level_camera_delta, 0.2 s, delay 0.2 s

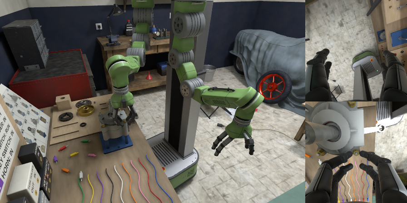R -129 484 622, 0 100 0, 94 0 34, 16, tips 18 -16 147, 18 16 147, -18 16 146, -18 -16 147. L 340 576 535, 0 100 0, -100 0 -3, 126, tips 18 74 147, 18 -74 147, -18 -74 147, -18 74 147. Base. Camera 645, 0 52 85, 100 1 0

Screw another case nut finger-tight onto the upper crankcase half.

R511500511500401500501t500500500i500500501m500500500r500500499 L500500500 B500500500
